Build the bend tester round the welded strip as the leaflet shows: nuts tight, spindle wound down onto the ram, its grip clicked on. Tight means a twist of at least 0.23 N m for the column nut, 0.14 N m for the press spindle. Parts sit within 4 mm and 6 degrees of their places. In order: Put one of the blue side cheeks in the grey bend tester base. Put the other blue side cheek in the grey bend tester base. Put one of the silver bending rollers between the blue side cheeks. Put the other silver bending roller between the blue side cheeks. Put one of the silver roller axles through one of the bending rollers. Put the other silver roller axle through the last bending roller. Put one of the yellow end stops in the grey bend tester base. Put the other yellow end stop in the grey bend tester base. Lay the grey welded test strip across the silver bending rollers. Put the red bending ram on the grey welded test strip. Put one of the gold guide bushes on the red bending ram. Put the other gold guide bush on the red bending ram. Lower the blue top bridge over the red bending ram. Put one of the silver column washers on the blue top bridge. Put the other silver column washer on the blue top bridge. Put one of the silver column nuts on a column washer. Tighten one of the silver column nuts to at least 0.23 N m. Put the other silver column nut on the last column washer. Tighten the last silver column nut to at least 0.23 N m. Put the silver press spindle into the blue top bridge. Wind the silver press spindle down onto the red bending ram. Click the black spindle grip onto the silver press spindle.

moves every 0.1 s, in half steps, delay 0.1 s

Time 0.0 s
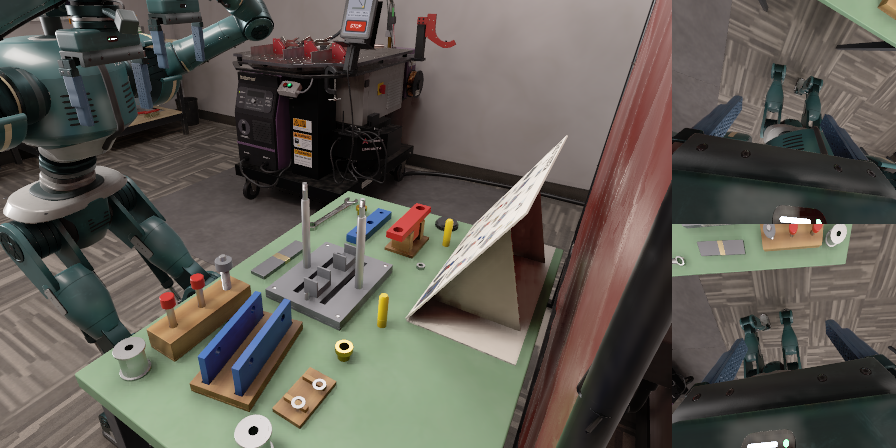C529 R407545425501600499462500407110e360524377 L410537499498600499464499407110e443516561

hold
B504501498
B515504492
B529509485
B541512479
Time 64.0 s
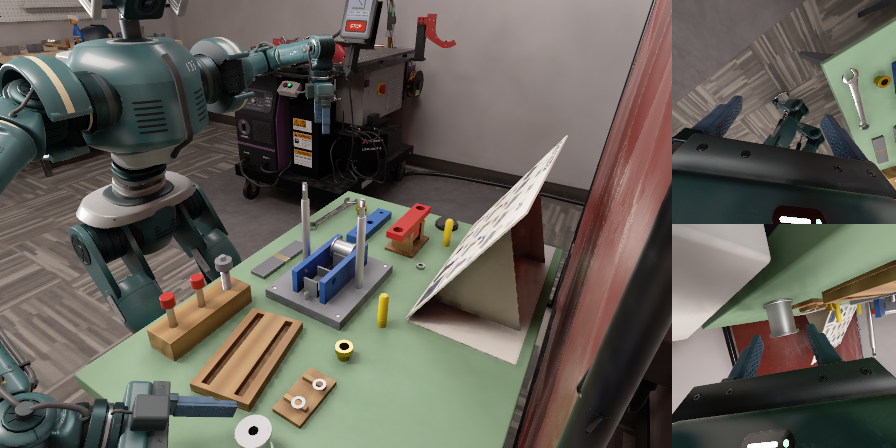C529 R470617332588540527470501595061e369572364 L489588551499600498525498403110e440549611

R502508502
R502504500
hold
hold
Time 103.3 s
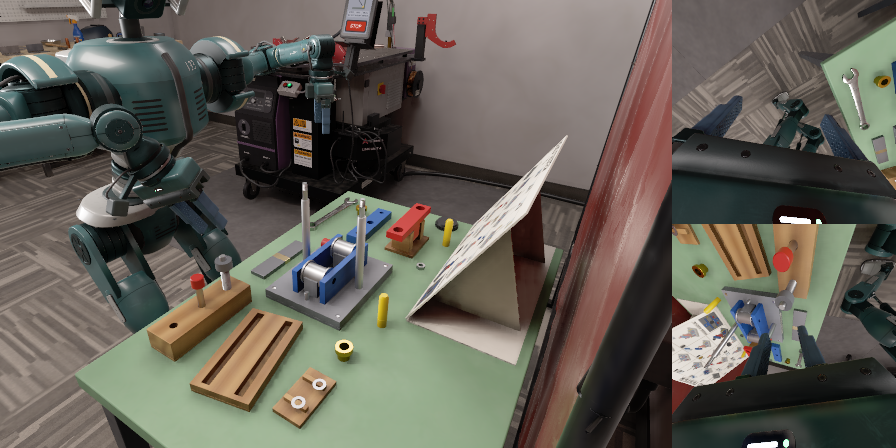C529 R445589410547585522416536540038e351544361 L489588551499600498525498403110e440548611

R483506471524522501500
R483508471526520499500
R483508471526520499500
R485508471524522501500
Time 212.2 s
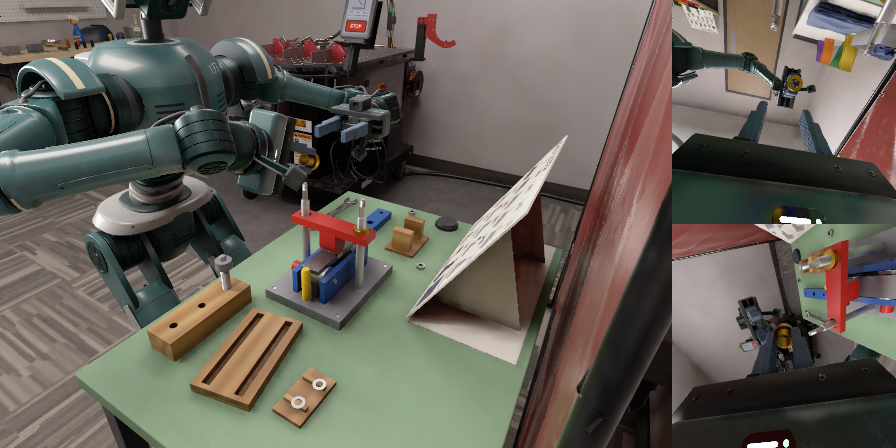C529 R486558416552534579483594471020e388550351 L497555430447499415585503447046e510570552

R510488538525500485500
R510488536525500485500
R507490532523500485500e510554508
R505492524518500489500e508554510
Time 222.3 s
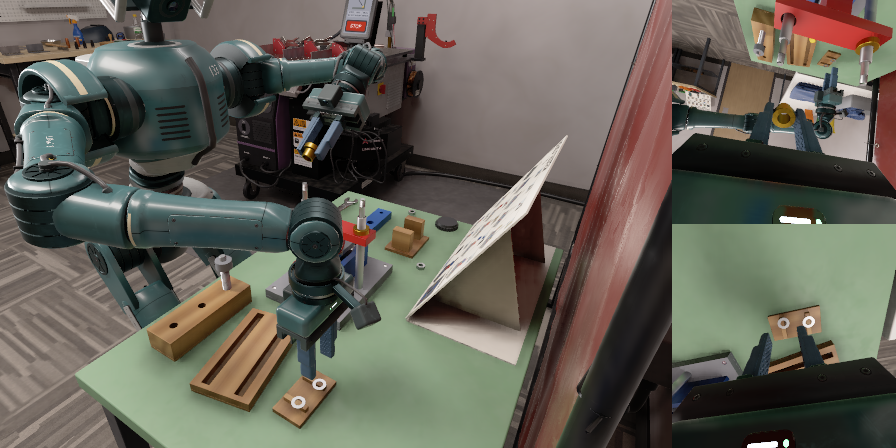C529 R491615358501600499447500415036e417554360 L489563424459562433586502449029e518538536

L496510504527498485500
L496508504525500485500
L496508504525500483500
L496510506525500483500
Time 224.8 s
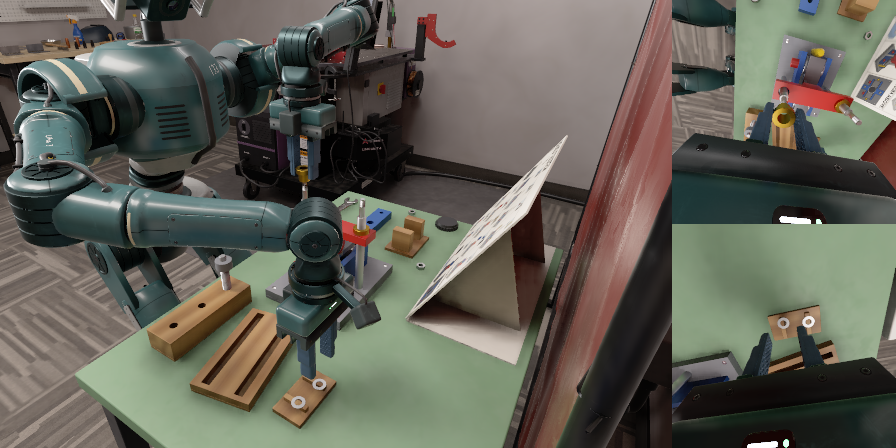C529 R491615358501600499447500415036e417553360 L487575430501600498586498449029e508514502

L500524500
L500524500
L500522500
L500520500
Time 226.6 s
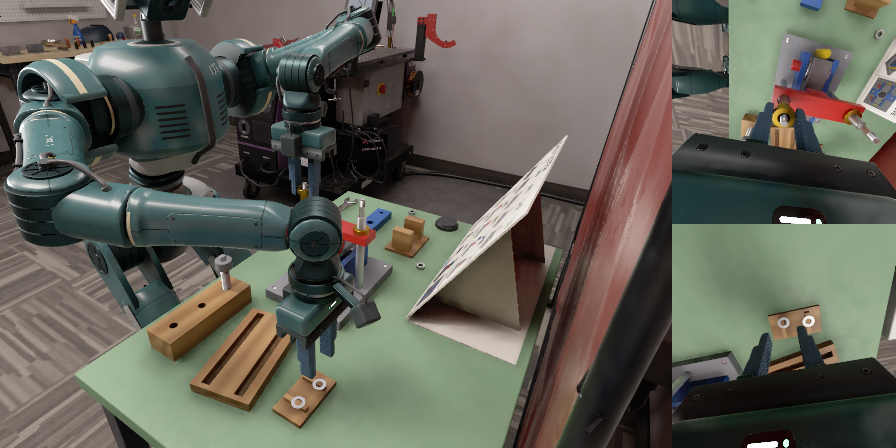C529 R491615358501600499447500415036e417553360 L487585430501600498586498449029e510518501

L500516500
hold
L500516498
L500516498
hold
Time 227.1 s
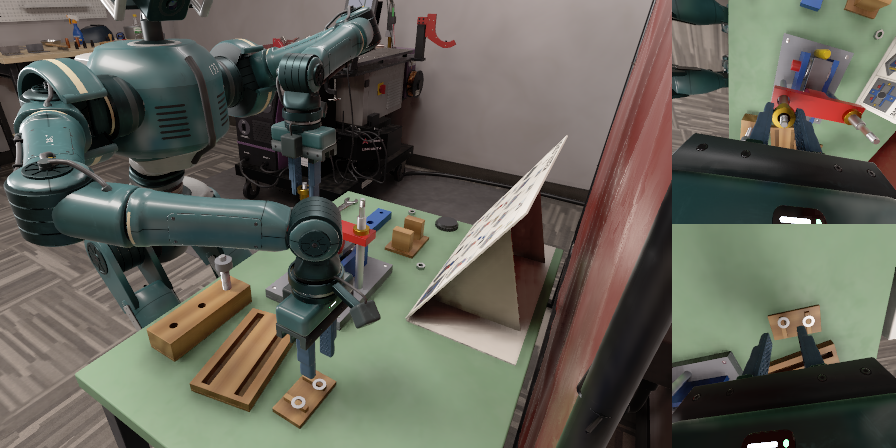C529 R491615358501600499447500415036e417553360 L487585430501600498586498450029e510518501

hold
L500512498
L500500498
L500488500
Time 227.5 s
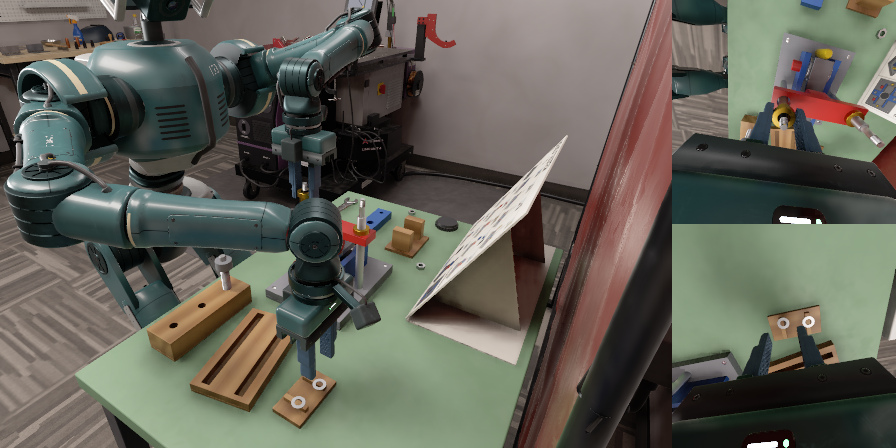C529 R491615358501600499447500415036e417553360 L487587429501600499586499449028e510519500

L500488498
L500492498
hold
L500498500
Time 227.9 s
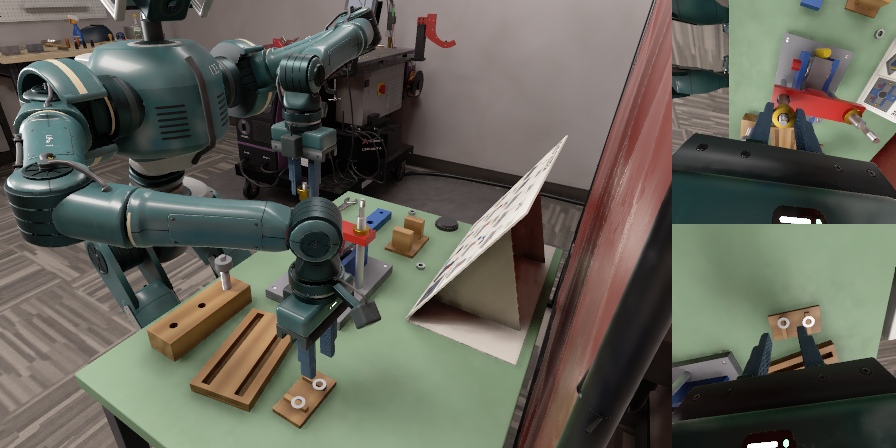C529 R491615358501600499447500415036e417553360 L487584429501600498586498449028e510518501

L500498500
hold
hold
L500502500
hold
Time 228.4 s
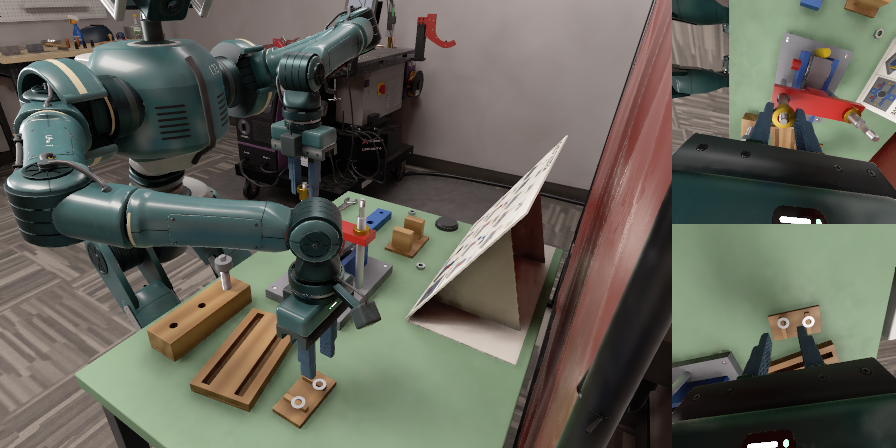C529 R491615358501600499447500415036e417553360 L487584429501600498586498449028e510518501

L500504500
L500506500
L500508500e498496500
L500510500
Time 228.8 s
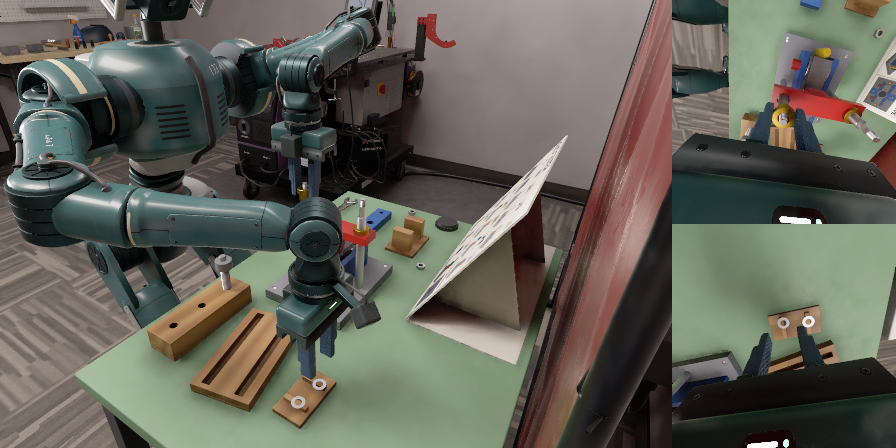C529 R491615358501600499447500415036e417553360 L487585429501600498586498449028e509517500

hold
L500512500
L500512502
L500512502
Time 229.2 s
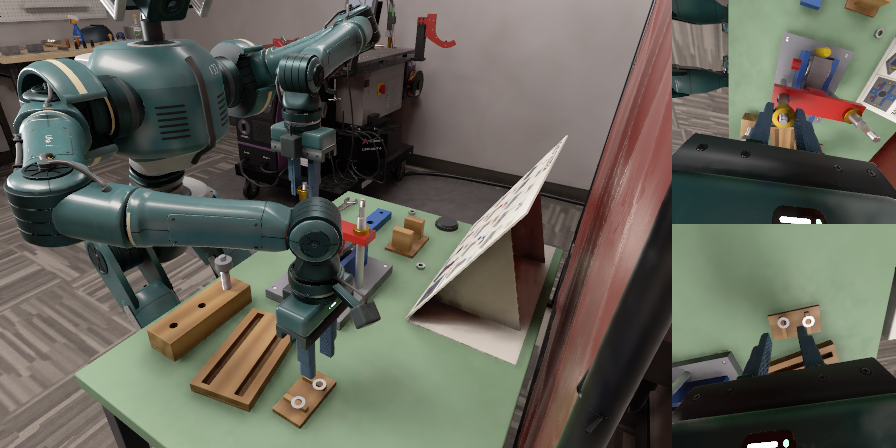C529 R491615358501600499447500415036e417553360 L487585429501600498586498450028e509517500

hold
hold
hold
L500510502
L500506502
L500504502
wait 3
L500504504
hold
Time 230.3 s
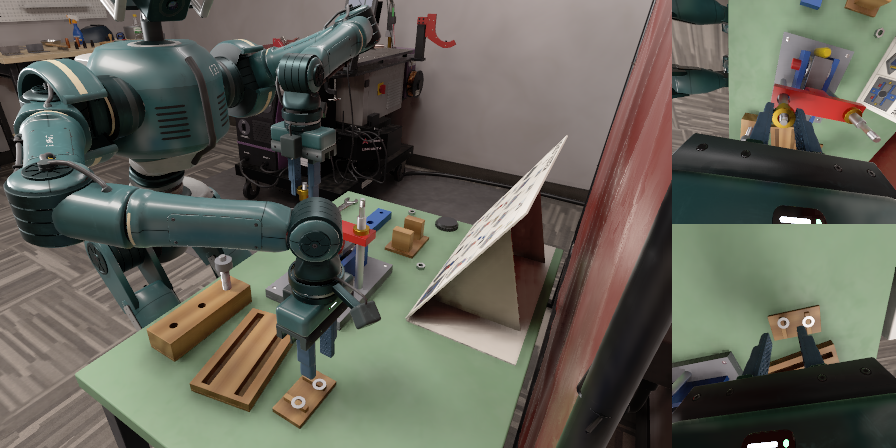C529 R491615358501600499447500415036e417553360 L487585429501600498586498449028e509517501

hold
L500500502
hold
L502500502
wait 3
L500504502
L500508502
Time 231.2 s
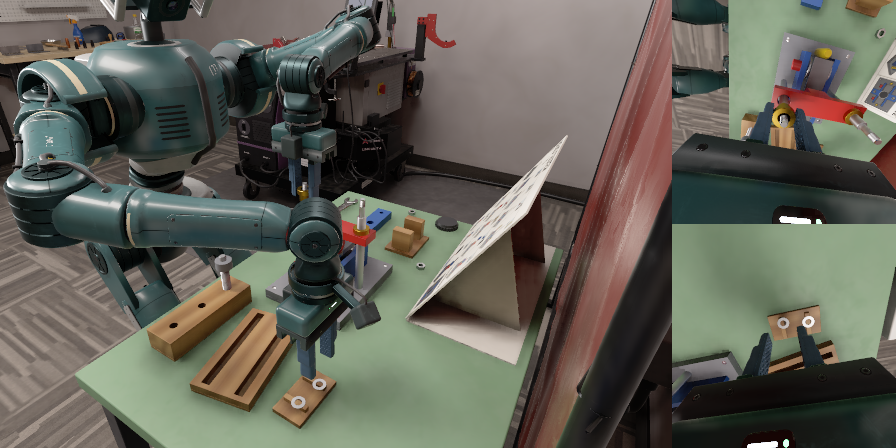C529 R491615358501600499447500415036e417553360 L487585430501600498586498449028e510518501

L500512502
L500514502
L500516502
L500518502
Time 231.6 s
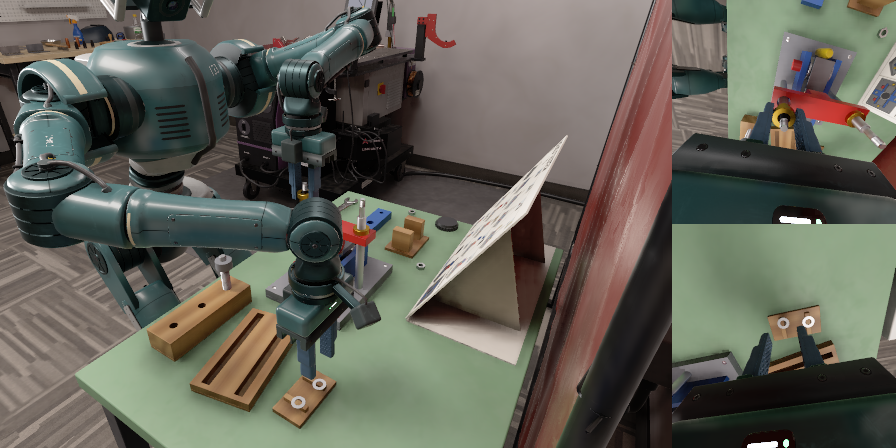C529 R491615358501600499447500415036e417553360 L487588429501600498586498449028e510519500

L500518502
L500516502
L500512502
L500508502
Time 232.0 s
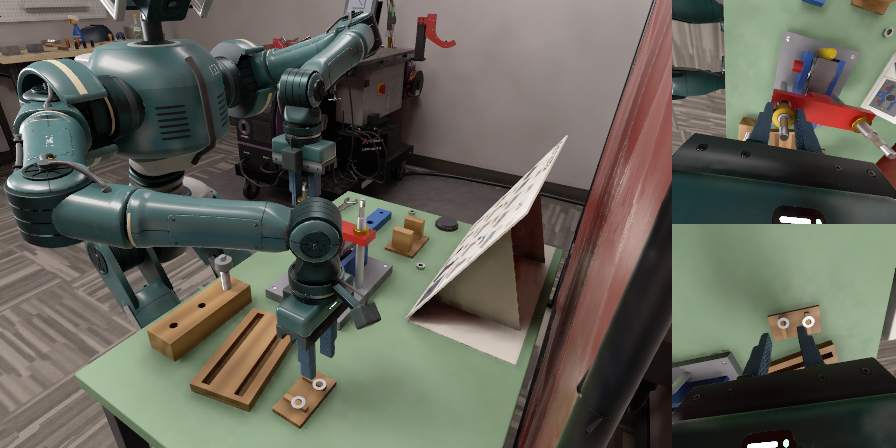C529 R491615358501600499447500415036e417553360 L487591429501600498586498449028e510520500

hold
L500502502
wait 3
L500502502
L500504502
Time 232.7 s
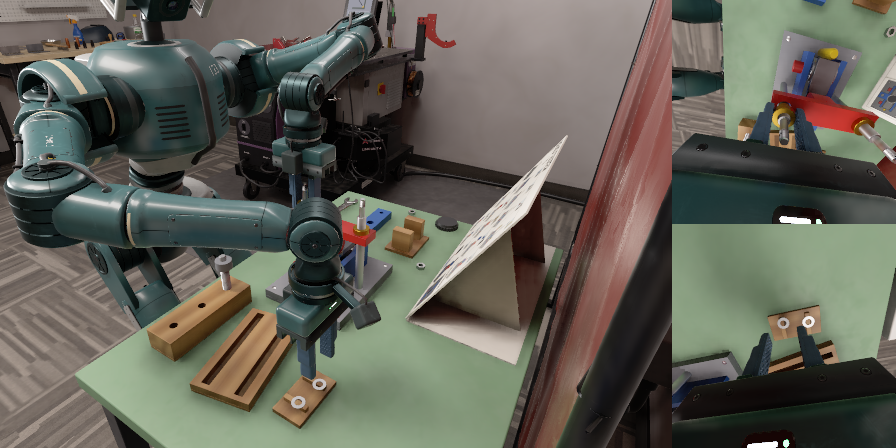C529 R491615358501600499447500415036e417553360 L487592429501600498586498449028e510521500

L500506502
L500506502
L500508502
L500512502
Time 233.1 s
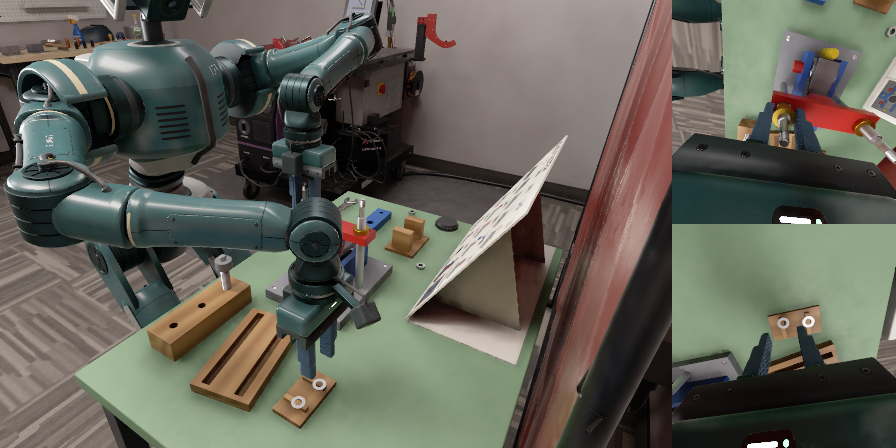C529 R491615358501600499447500415036e417553360 L487593429501600498586498449028e511521500

L500512502
L500514502
hold
hold
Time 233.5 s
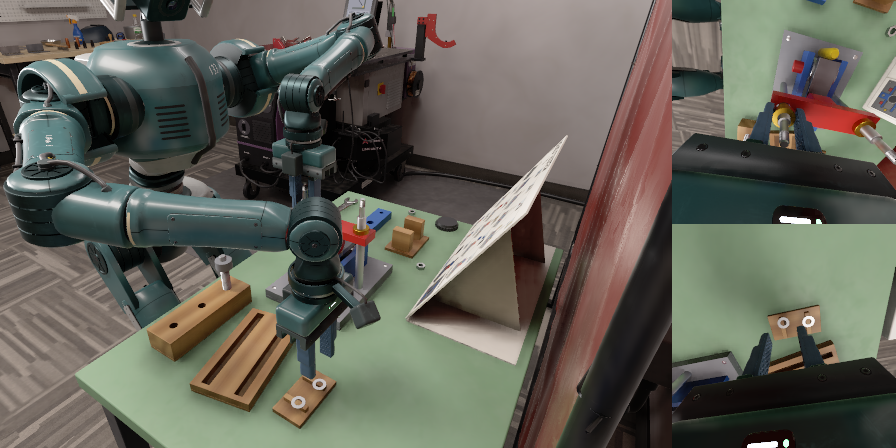C529 R491615358501600499447500415036e417553360 L487593429501600498586498449028e511521500

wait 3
L500510502
L502506504
L502504504
hold
L502504506
L502504506502502500500
L502504506502510500500
L502506506500518500500
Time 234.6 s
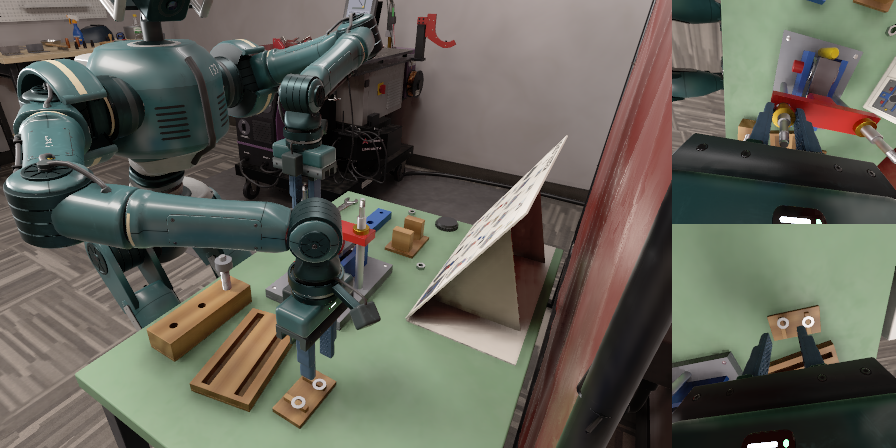C529 R491615358501600499447500415036e417553360 L487593429501600498585498447028e511521500

L502508506500524500500
L502508506502526500500
L502510506502526500500
L502506506502524500500
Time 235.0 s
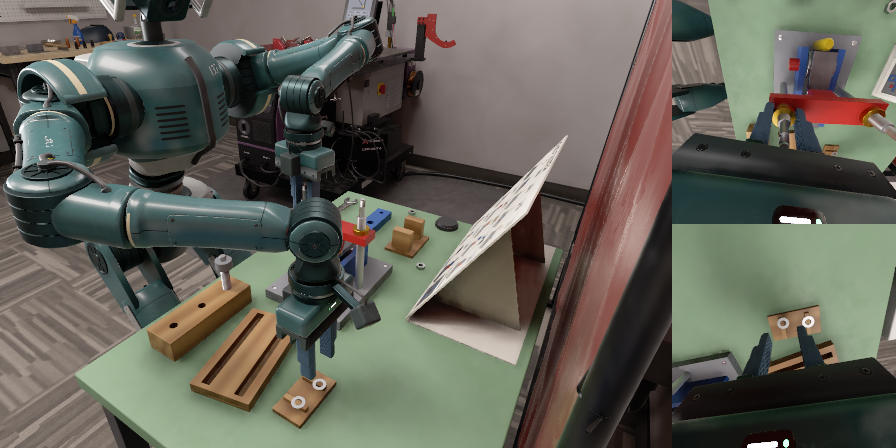C529 R491615358501600499447500415036e417553360 L486594429500600497573498432028e511523500

L502504506502518500500
L502504506502512500500
hold
hold
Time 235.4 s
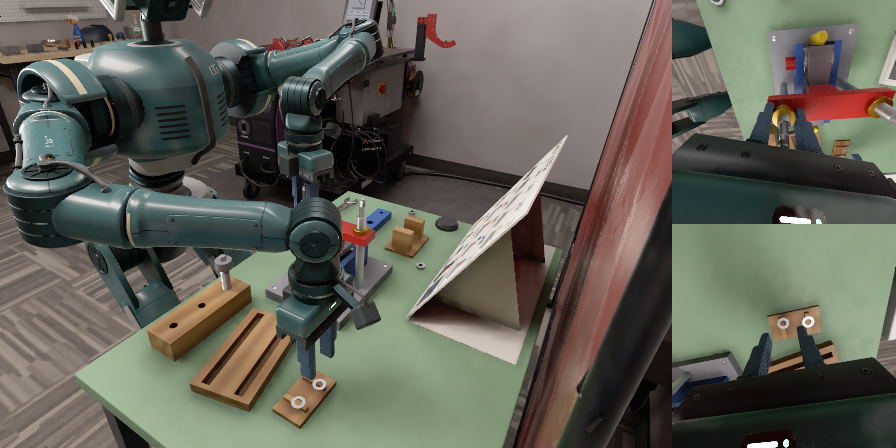C529 R491615358501600499447500415036e417553360 L486594428499600497567498425028e512524500

L502504504
L500506502
hold
hold
hold
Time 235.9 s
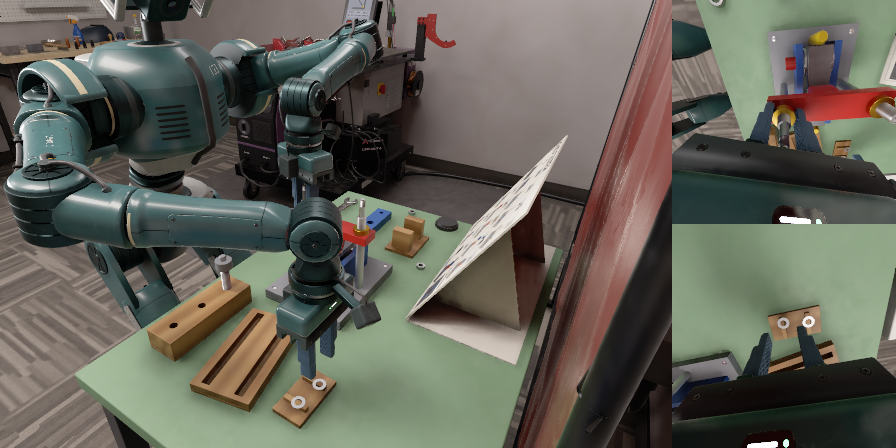C529 R491615358501600499447500415036e417553360 L486595429500600498566499425028e512524500

hold
hold
L500502500500500498514
L500500500500500498508
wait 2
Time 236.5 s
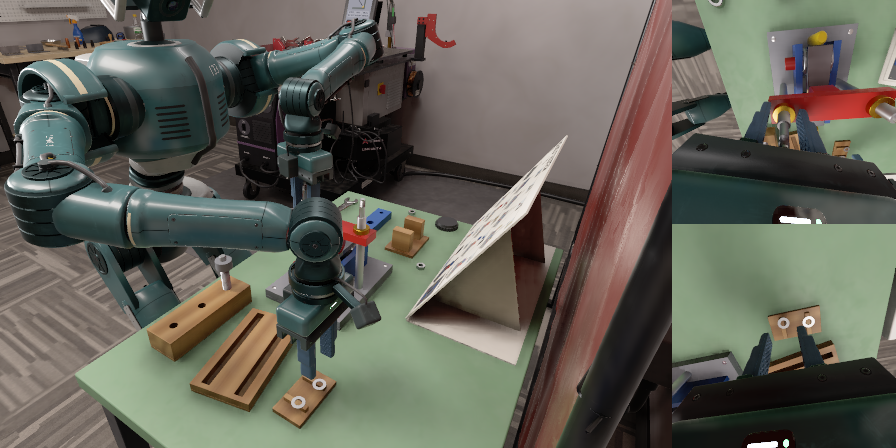C529 R491615358501600499447500415036e417553360 L486594429500600498567498425036e511524500

hold
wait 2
L500490500
L500478500
L500464500
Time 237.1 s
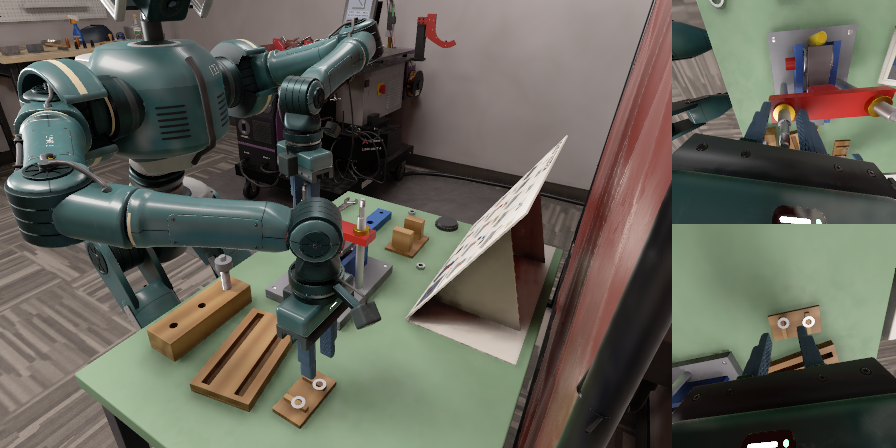C529 R491615358501600499447500415036e417553360 L486592429500600498566498425036e511523500

L500452500e492472506
L502444502
L504442506500500500503
L513456515502496502500
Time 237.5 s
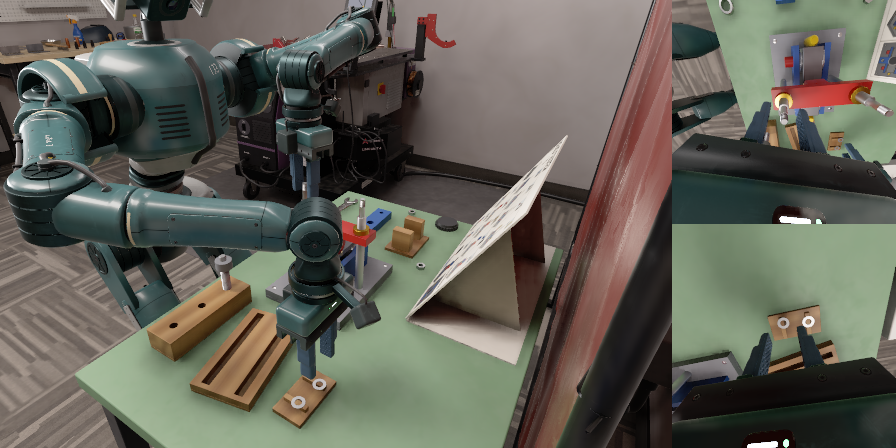C529 R491615358501600499447500415036e417553360 L487580429501600498566498425039e510517502

L521470525502494502506
L530484537500492500500
L536496548500488498505
L540504554500486500500
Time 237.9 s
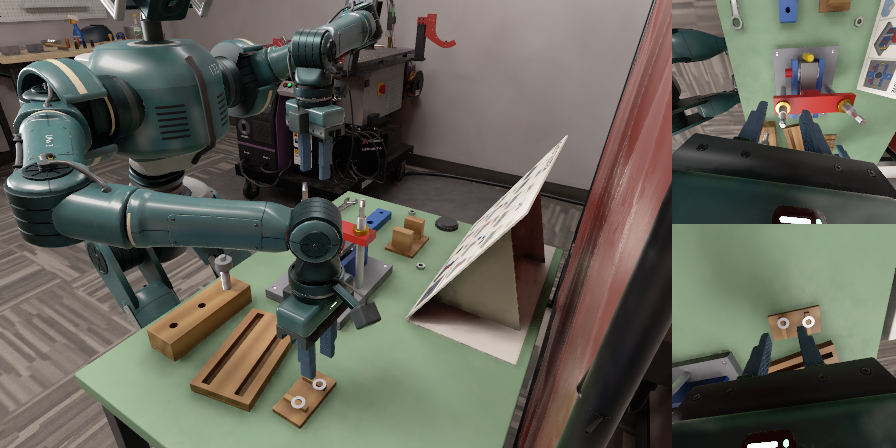C529 R491615358501600499447500415036e417553360 L493576437500600498571498430050e512516512

L540508554500488500505
L538510552500488500500e507506560
L538512552500488500505
L536516548502490500500
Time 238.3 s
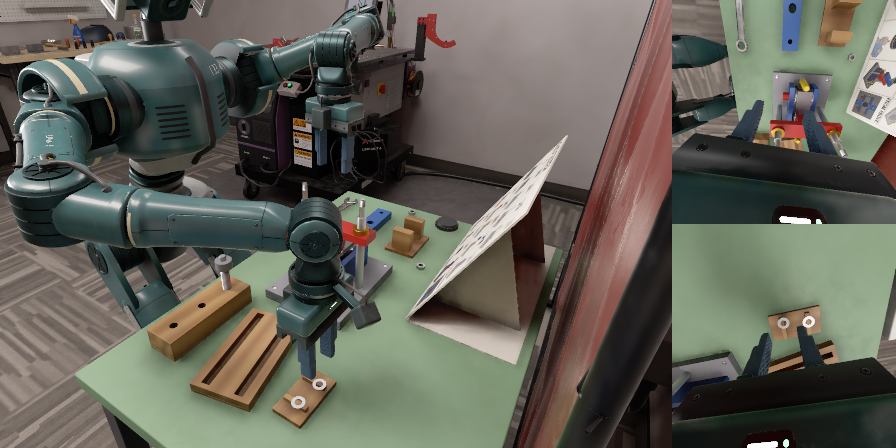C529 R491615358501600499447500415036e417553360 L501578448500600498577498436059e513518522

L536524546502490500500
L532532543500492500500
L530536539500492500500
L528544537500494500500
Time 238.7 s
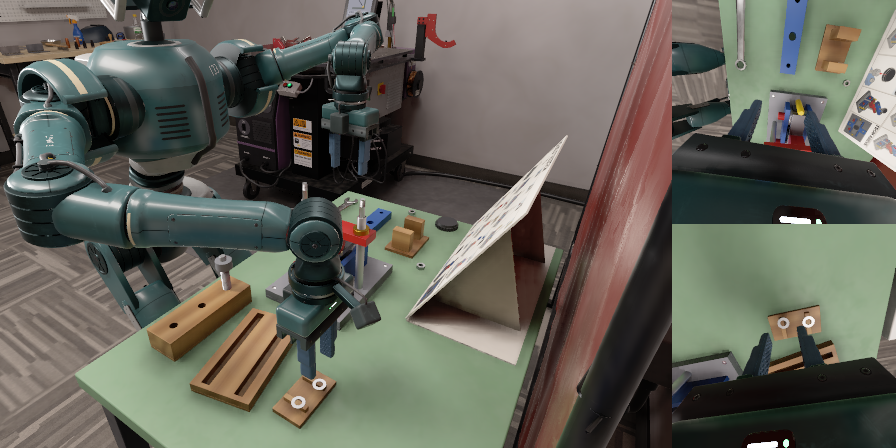C529 R491615358501600499447500415036e417553360 L509584458500600498581498442060e515522534

L526550533500494500505
L526554533e501522528
L525554531500496500500
L521556531500496500497
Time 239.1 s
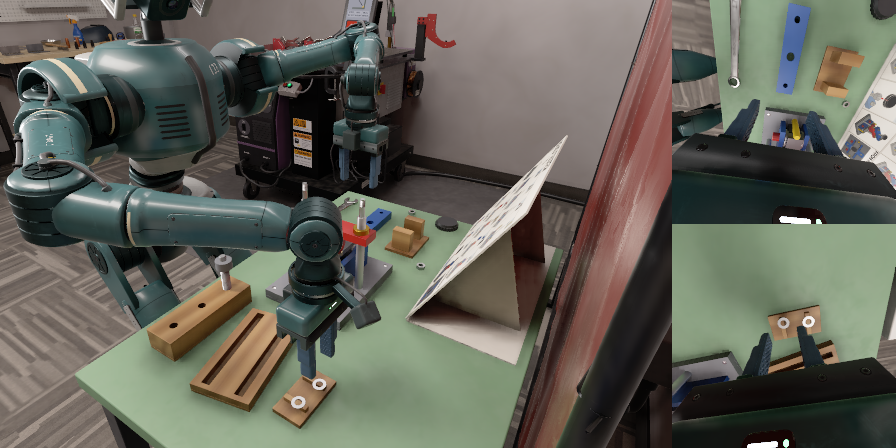C529 R491615358501600499447500415036e417553360 L515597467500600498584499446065e515529543

L519558531500496500500
L521556529500496498500
L521554527500496498500
L517546525500496500500
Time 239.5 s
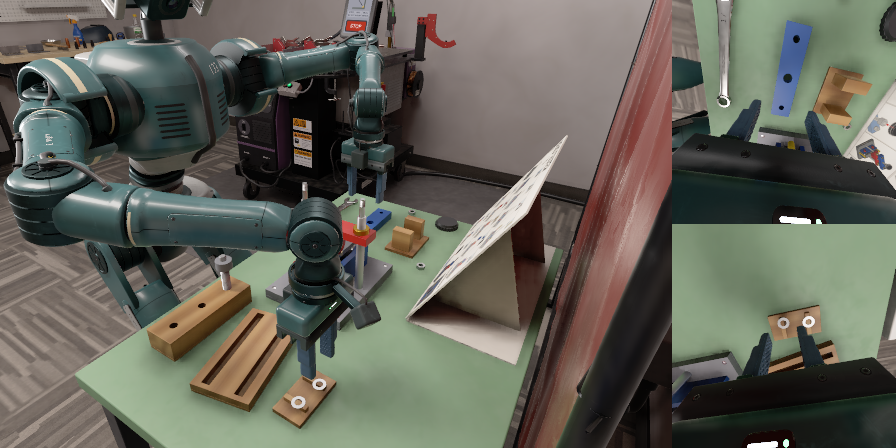C529 R491615358501600499447500415036e417553360 L520609473501600498586498448062e515535548

L515538521
L511528516500498500500
L508518510500498500505
L506512506
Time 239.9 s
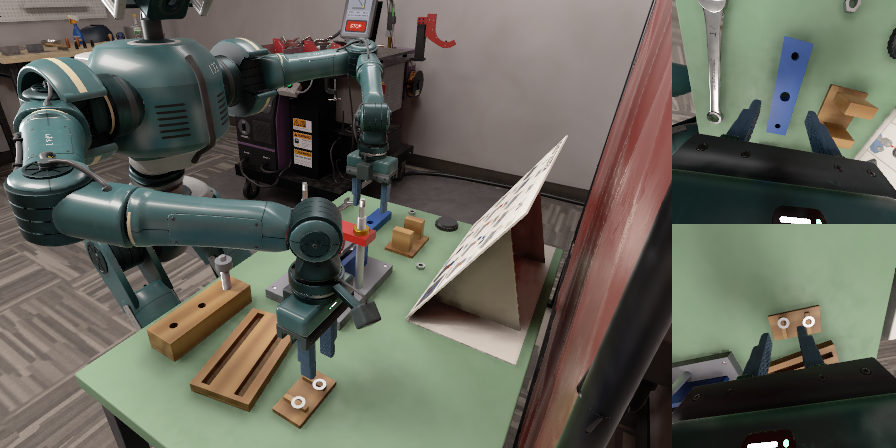C529 R491615358501600499447500415036e417553360 L523616477500600498586499450067e514538551

L502506504500500500497
L500502502
hold
hold
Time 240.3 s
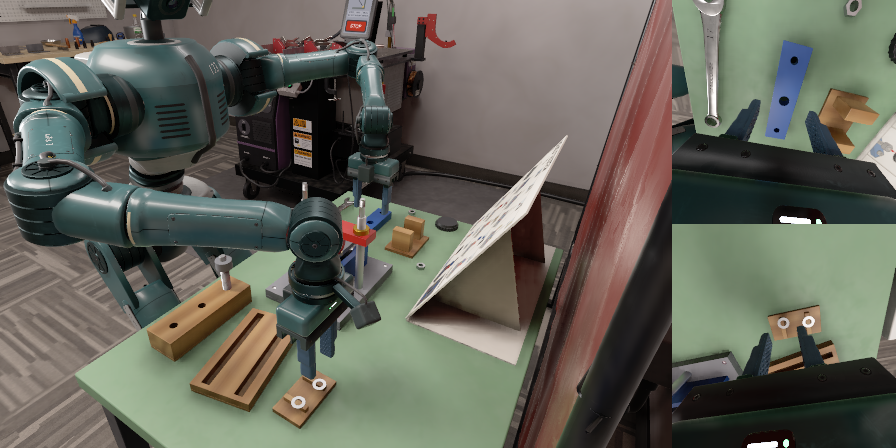C529 R491615358501600499447500415036e417553360 L523617478500600498586499450064e514539551

L500500500
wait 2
L500504500500500500503
L500510500500500500497
L500516500
L500520500500500500492e502500492
